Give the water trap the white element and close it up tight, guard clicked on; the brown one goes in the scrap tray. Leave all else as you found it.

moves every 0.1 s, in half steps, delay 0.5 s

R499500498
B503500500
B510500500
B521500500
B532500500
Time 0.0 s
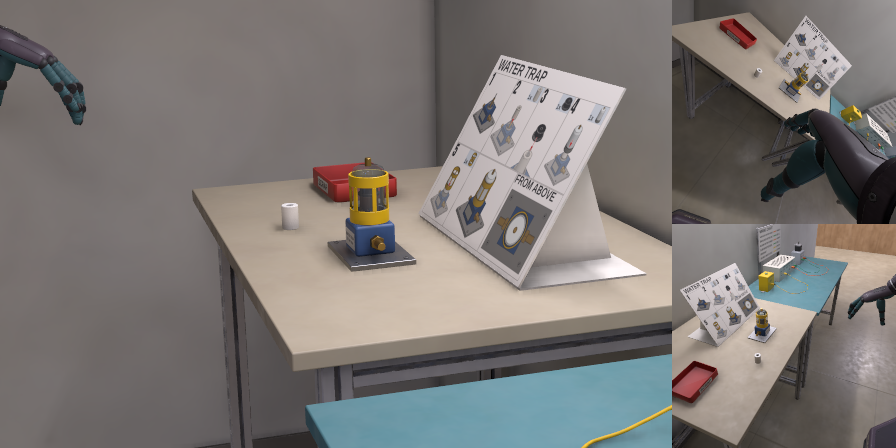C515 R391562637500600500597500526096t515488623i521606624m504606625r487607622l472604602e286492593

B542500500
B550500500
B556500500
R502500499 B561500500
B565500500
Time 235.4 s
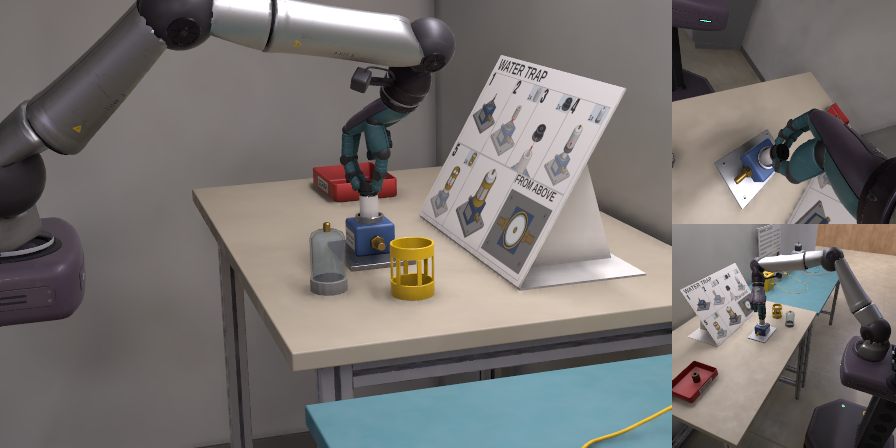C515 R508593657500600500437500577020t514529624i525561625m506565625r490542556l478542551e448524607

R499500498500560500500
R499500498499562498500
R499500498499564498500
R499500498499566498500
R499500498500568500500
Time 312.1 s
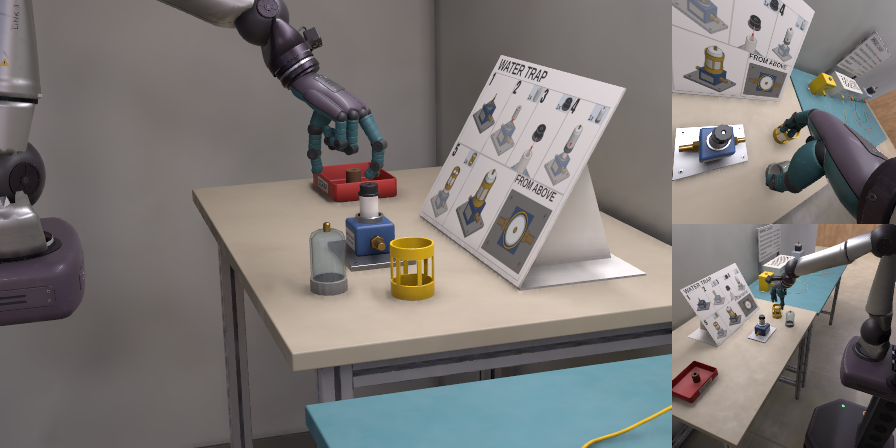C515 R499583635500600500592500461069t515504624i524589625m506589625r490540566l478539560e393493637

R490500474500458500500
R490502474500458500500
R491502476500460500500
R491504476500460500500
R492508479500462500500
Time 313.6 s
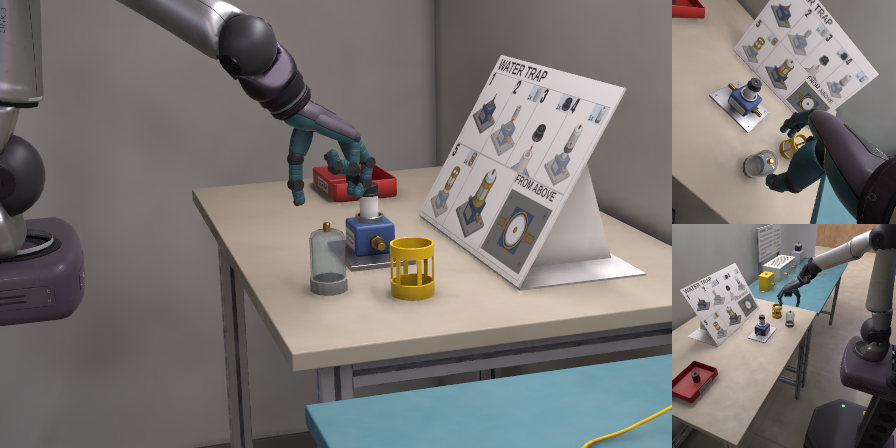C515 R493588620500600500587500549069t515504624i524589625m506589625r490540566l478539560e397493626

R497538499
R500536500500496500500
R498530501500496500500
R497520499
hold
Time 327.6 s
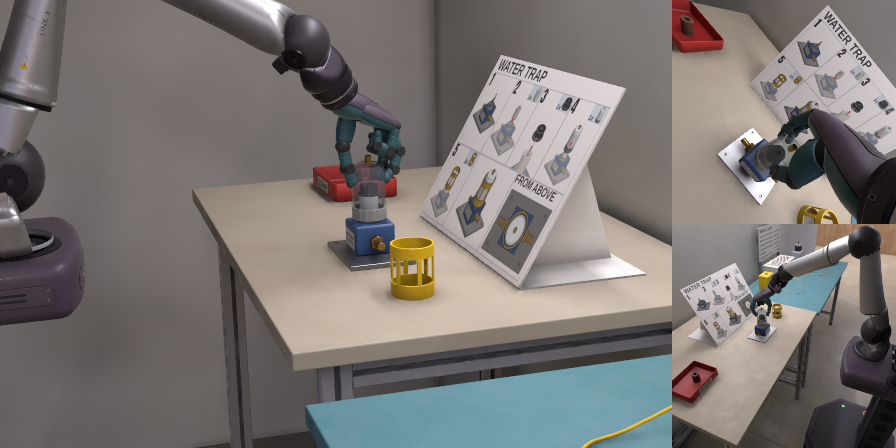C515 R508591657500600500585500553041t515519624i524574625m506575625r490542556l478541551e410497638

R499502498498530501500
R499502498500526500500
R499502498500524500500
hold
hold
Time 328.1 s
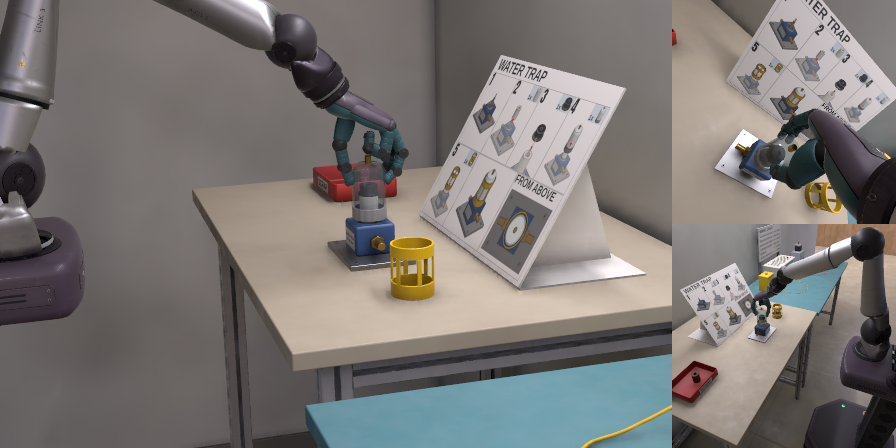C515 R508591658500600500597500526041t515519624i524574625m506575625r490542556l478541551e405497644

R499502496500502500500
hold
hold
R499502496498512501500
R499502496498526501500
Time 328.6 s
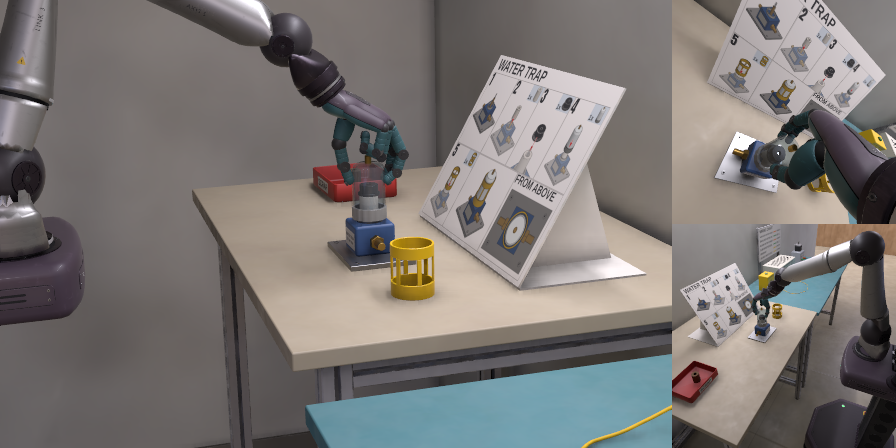C515 R508591658500600500600500509041t514519624i524573625m506575625r490542556l478541551e403498651

R499502496500538500500
R499502496500544500500
R499502496500552500500e485550597
R499502496498556501500
R499502496498562501500
R499502496500566500500
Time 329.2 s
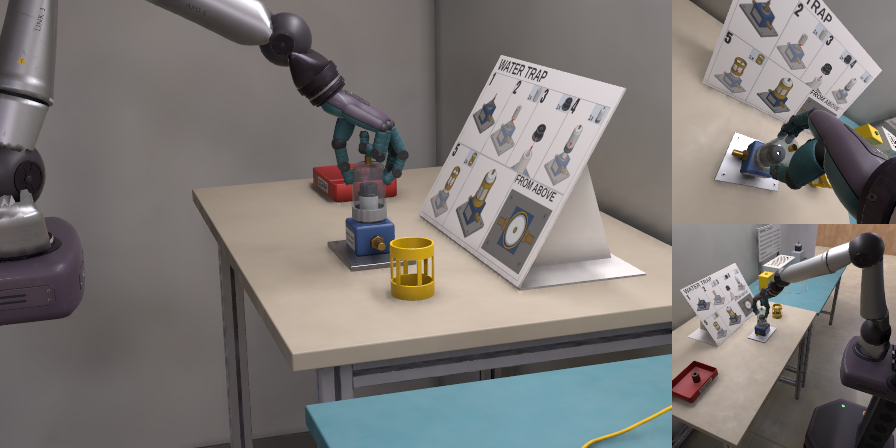C515 R508591658500600500600500502041t515519624i524574625m506575625r490542556l478541551e402499655

R499502496500570500500
R497502497500572500500
R497500497498574501500
R497500497499576503500
R497500497499576503500
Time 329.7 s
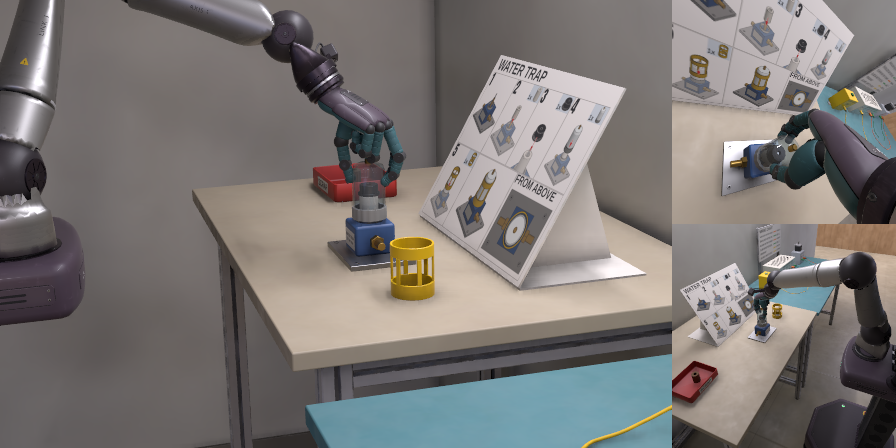C515 R508591657500600500593500463041t515519624i524574625m506575625r490542556l478541551e399510675

R497500497500574500500e554572531
R497500497500570500500
R499500496500568500500
R499500496501564502500
R497500499501562502500
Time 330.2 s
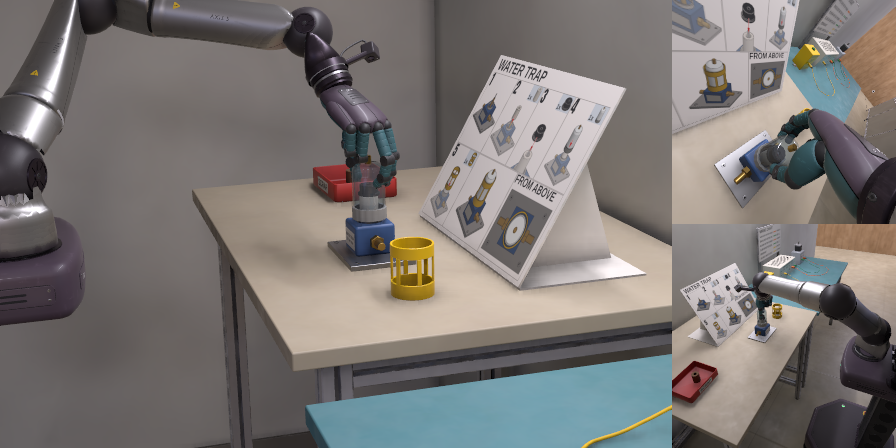C515 R509591657500600500559500420041t515519624i524574625m506575625r490542556l478541551e402528692

R497502499501556502500
R497502499500550500500
R497502499500544500500m499481493
R497500499500538500500
R497500499503524501500
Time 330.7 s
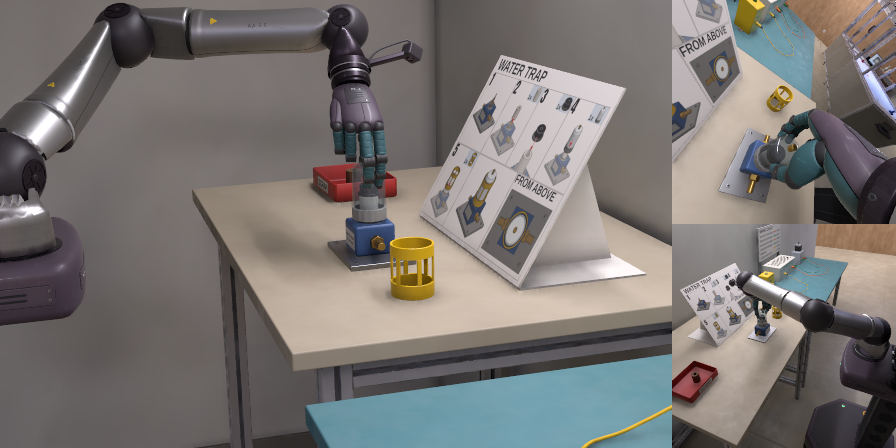C515 R509591657501600500508500400041t515519624i524574625m507575625r490542556l478541551e415540695

hold
hold
R496500501500500500500
hold
hold
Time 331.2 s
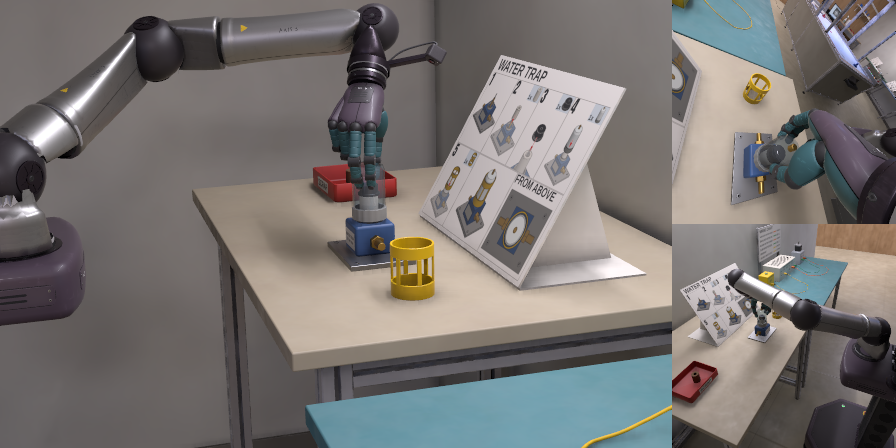C515 R509591657500600499470499405041t515519624i524574625m506575625r490542556l478541551e426545691

Rt501529492i498485497m500486496
Rt500510498i499495499m500495499
Rt500499500i500501500m500501500
Rt500497500i500503500m500503500
R497502499t500495500i500504500m500504500
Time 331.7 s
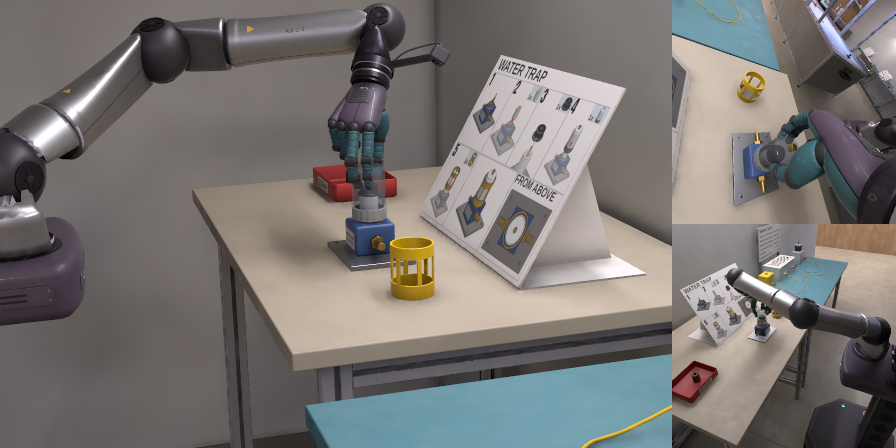C515 R509591657500600499464499407041t516519624i524574625m506575625r490542556l478541551e427545691

Rt499488500i499512500m500512500r500499502l500500503
R499500498t499490500i499513500m500510500r500498506l500499503
Rt499494500i500506500m500505500r500500505l501498506
Rt499500500m500499500r500499503l500499504
Ri500497500r500500502l500500503
Rr500500502l500500502
Rt500501500r500500502
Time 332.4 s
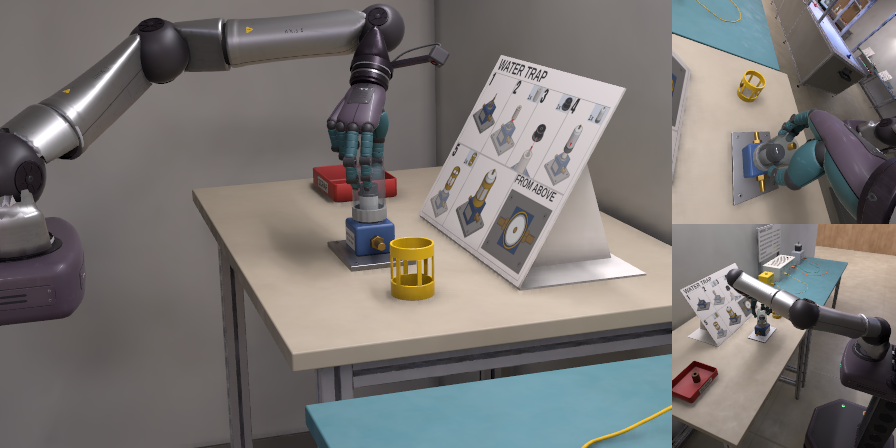C515 R508591657500600499465499406053t516513624i524580626m506581625r490542557l478541551e427546691

Rr500500502
R499498498r500500502l501500501
R497496499
Rr500500502
Rr500499501l500499501
hold
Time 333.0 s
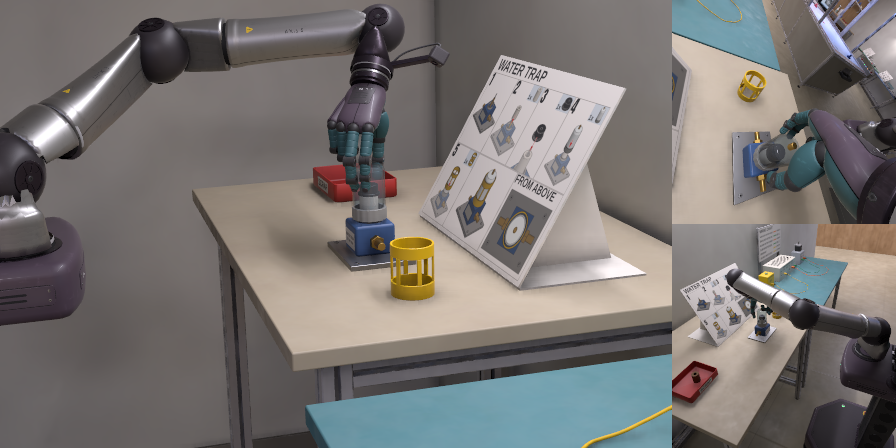C515 R508591657500600500465500406063t515508624i524586626m506586626r490541564l478540558e427546691

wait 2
R499500498500480500500
R499500498500460500500e464492518
R497498499500442500500
R497498497500434500500
R497496497500426500500
R497498497500420500500e426456509
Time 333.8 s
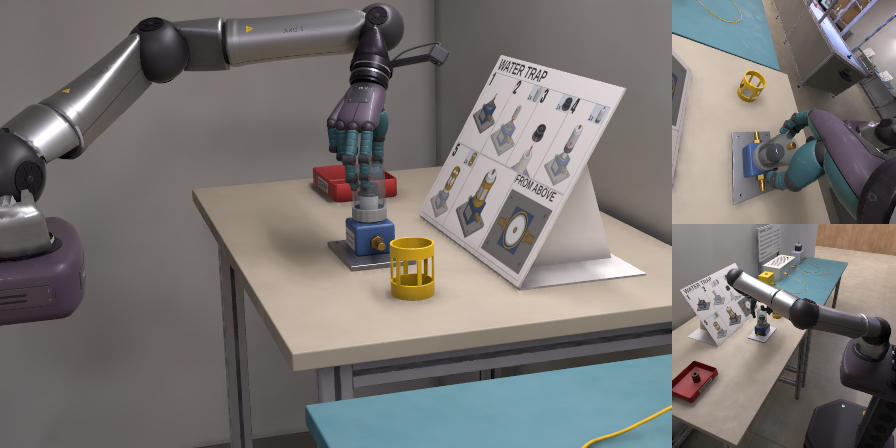C515 R508591657500600500466500406062t515508624i524586626m506586626r490540566l479539560e427545691

R499498496500414500500
R499498496499408498500
R499500496501400497500
R497500497501394497500
R497500497500390500500
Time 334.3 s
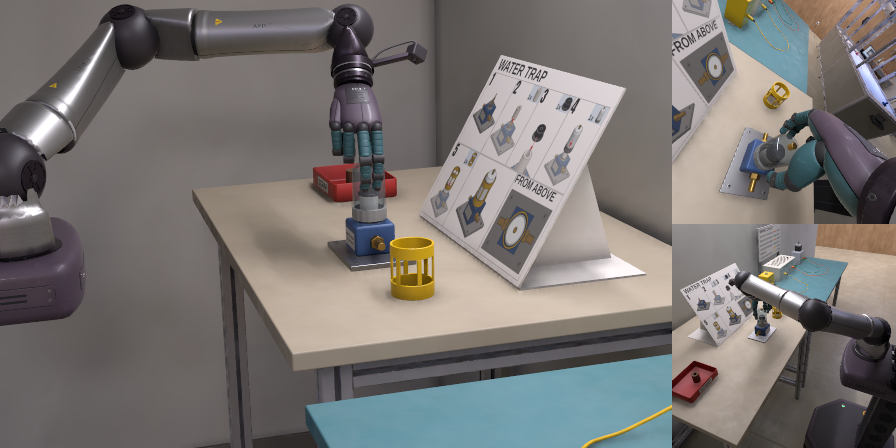C515 R508591657499600500513500401062t515508624i524586626m506586626r490540566l479539560e416540695

R497500497500388500500
R499498496501394497500
R499496496501402497500
R497494499501410497500e530436348
R497492499501414497500
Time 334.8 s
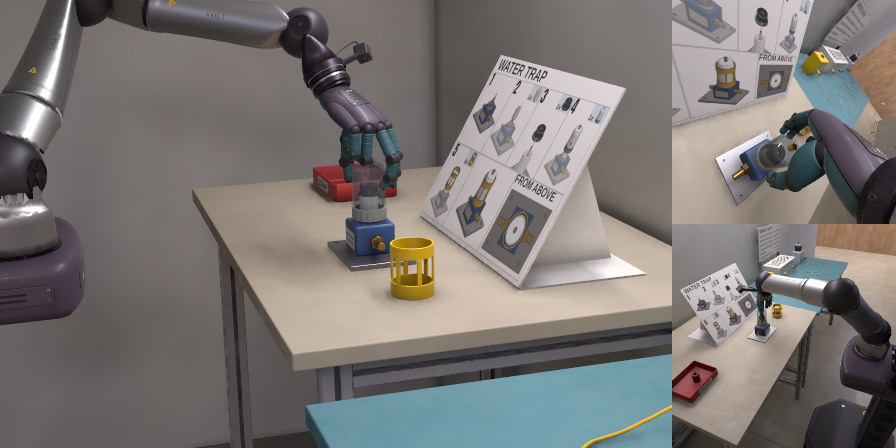C515 R508591657499600500578501437062t515508624i524586626m506585626r490540566l479539560e401523688

R499492498504414499500
R501492497504412499500e543492415
R501494497504402499500e554506439
R500496500504394499500
R500496500504388499500
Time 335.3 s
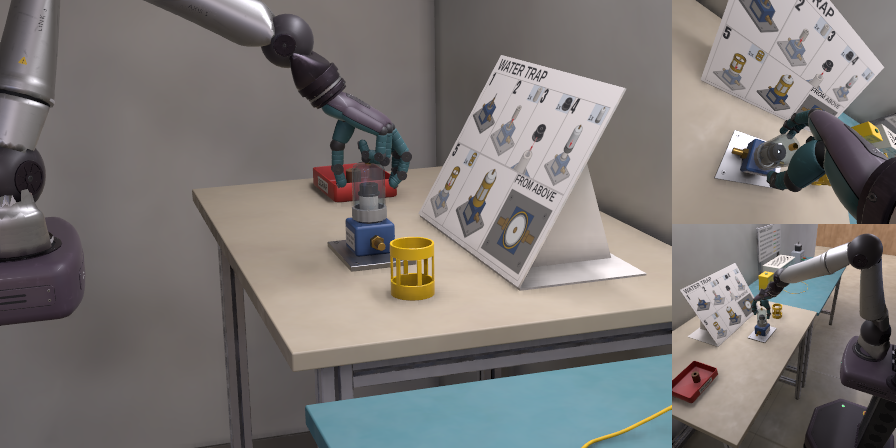C515 R508592657499600499600501510062t515508624i524586626m506585626r490540566l479539560e402499655

R499496498504386500500
R499496496503388501500
R499496496503390501500
R499496496503396501500
R499498496503400501500e578554498
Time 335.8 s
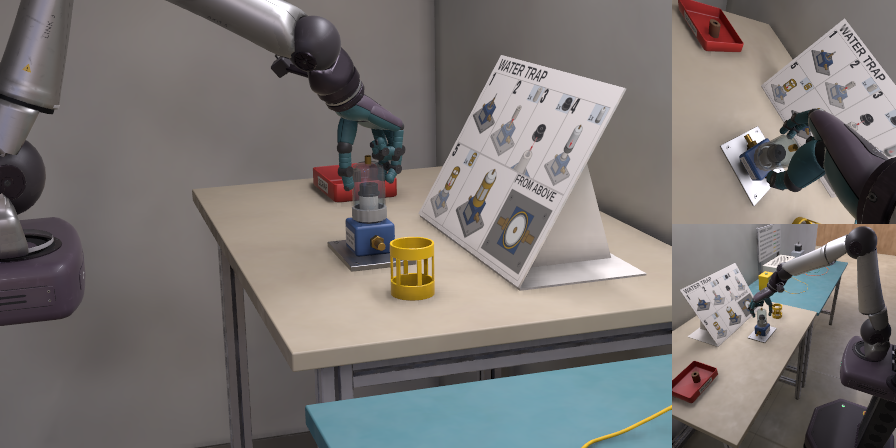C515 R508592657500600499567501574062t515508624i524586626m506585626r490540566l479539560e413498637

R496498495501406502500
R497498497501414502500
R499498496501422502500
R499500496501428502500
R499500498499436503500
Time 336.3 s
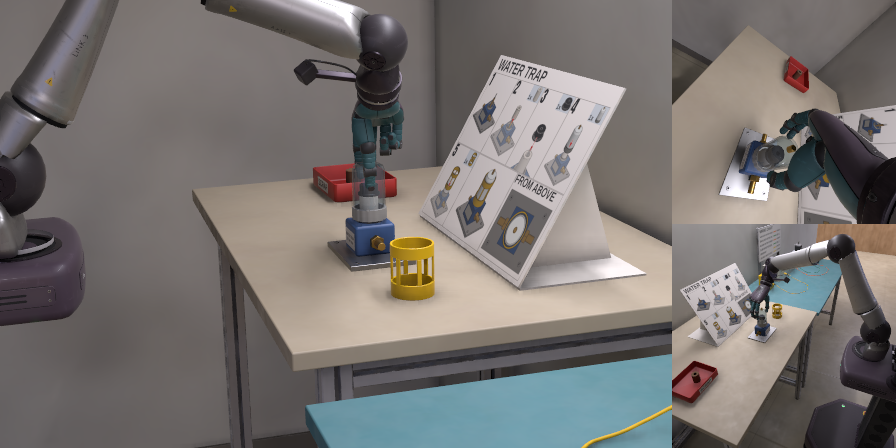C515 R508591657501600499488501599062t515508624i524586626m506585626r490540566l479539560e431507631

R497500499498446501500
R497500499500468500500
R497500499500486500500
R497498499
hold
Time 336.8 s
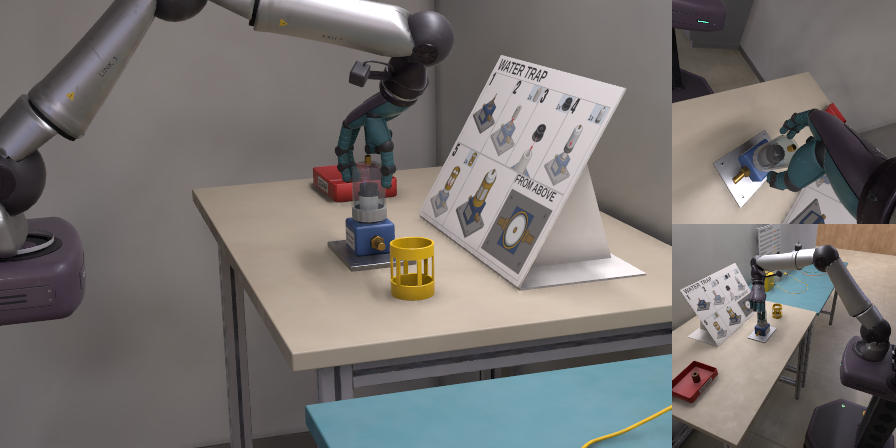C515 R508591657500600500431500572062t515508624i524586626m506585626r490540566l479539560e444517632

hold
Rt500506500i500495500m500495500
hold
Rm500495500
Rt500504500i500495500m500495500
